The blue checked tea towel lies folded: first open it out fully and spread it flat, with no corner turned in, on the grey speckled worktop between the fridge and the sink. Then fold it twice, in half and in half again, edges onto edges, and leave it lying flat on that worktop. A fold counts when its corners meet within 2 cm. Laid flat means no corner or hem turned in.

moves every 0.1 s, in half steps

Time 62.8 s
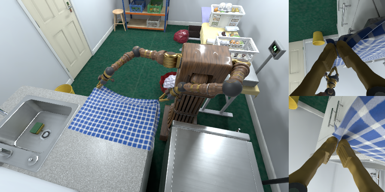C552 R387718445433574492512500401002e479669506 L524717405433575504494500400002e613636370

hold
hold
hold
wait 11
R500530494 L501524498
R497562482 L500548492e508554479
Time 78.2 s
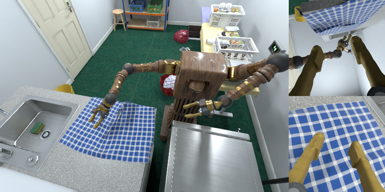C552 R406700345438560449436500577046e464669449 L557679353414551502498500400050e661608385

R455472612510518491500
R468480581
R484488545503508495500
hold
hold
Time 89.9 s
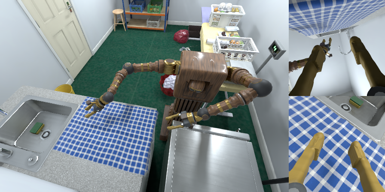C552 R389700367418553478475500597046e463670453 L527693339409541494507501400047e641633365

L386554456496486516497e372606498
L392550456498486515500
L426536470
L462518491498494507500
hold
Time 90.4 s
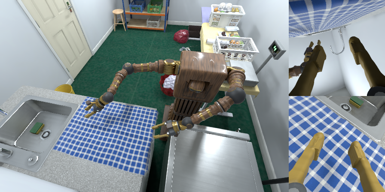C552 R389700367418553478475500597046e463670453 L507702330407534487514501401044e622648366

hold
hold
hold
hold
hold
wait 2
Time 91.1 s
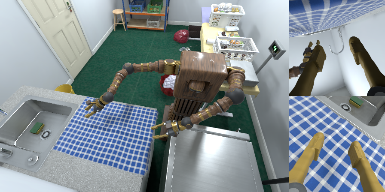C552 R389700367418553478475500597046e463670453 L506702329406533487514500401044e622649366

L510500512
hold
L510500512
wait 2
L485518511
L461534510500496500500
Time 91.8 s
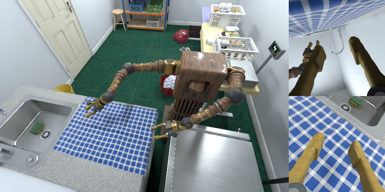C552 R390699367418553478475500597046e463670453 L505703329406533487514500401044e621650366

L449542511
L453536510e438578523
L460530514e457590511
L474534510499496502500e474594504
L490540507e480582504
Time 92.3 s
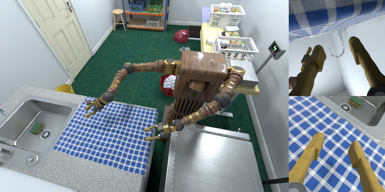C552 R389700367418553478475500597046e463670453 L494711329407533486515500401044e612663368

L504544505e483568505
L511544507e487560506
L513538509498498501490e485550507
L511526509e486536510
Re503500461 L511512509498500499483e486522510
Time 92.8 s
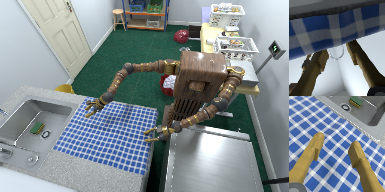C552 R389700367418553478475500597046e463670453 L493718329407532485516500401031e611673368

L512506511498500499500e485514511
L512506511498500499490
L512506511496500499490
L512506511496500499493
L511506509496500499494
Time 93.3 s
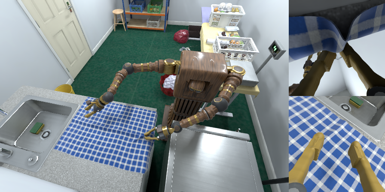C552 R389700367418553478475500597046e463670453 L493718329407532485515497401004e612674367

hold
L512504511498500499495
L512504511498500499500
hold
hold
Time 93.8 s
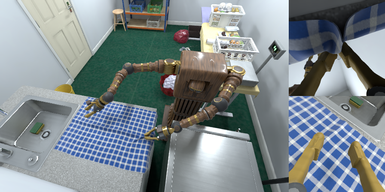C552 R389700367418553478475500597046e463670453 L493718329407532484515495401002e611674368

L518494511
L524482511
L530472510
L535468510
L550472512502500499500
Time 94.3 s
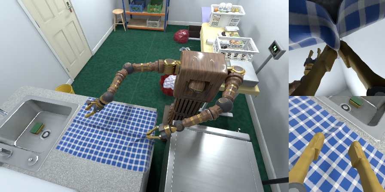C552 R389700367418553478475500597046e463670453 L496714329407532484515495401002e616670364

L567476513503500497500
L582482515505500494500
L587482517506500494500
L586482520506500494500
L581484519506500494500
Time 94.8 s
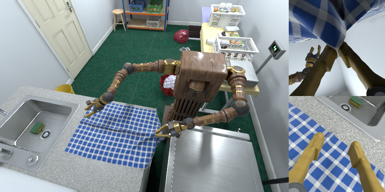C552 R389700367418553478475500597046e463670453 L512707329408536484516497401002e634666356

L557490516
L532498515
hold
hold
L504506511502500499500
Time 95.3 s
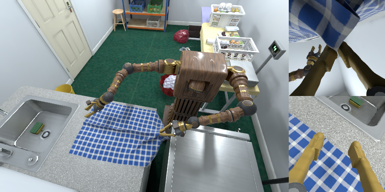C552 R389700367418553478475500597046e463670453 L518706330408537485515498401002e641663354

hold
L502506512
hold
R501506498
R497528476
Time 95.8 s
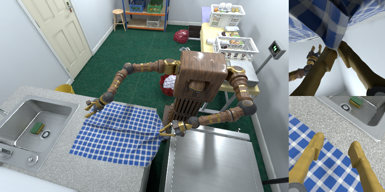C552 R389700366418553478475500597046e463670453 L518706330408537485515499401002e640663354

R491552457
R489568443
R490568447502498501500
R496558466
R500546485
